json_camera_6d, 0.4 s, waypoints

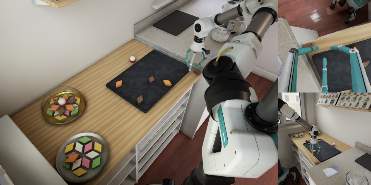R 340 -161 1255, 0 68 74, -100 3 -3, 50, tips 0 -31 200, 27 16 199, -27 16 200. Base. Camera 915, 0 -67 -74
{"arm": {"position": [0.340, -0.161, 1.255], "rotation": [0.037, 0.737, -0.675, -0.999, 0.026, -0.026], "gripper": 0.050, "thumb": [0.000, -0.031, 0.200], "index": [0.027, 0.016, 0.199], "middle": [-0.027, 0.016, 0.200]}, "base": [0.000, 0.000, 0.000]}

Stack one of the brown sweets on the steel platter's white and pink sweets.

{"arm": {"position": [0.398, -0.175, 1.314], "rotation": [-0.052, 0.739, -0.672, -0.999, -0.042, 0.031], "gripper": 0.050, "thumb": [0.000, -0.031, 0.200], "index": [0.027, 0.015, 0.199], "middle": [-0.027, 0.016, 0.200]}, "base": [0.000, 0.000, 0.000]}
